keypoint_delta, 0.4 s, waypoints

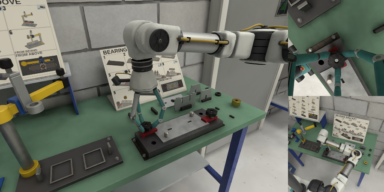R -13 342 440, 0 100 0, 55 1 83, 32, tips 0 -21 198, 20 11 199, -18 16 199. Base. Camera 1225, -3 46 89, 100 6 0

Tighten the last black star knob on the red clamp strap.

R501500499507500510494500488t500499500i501500500m500500500 B500500500
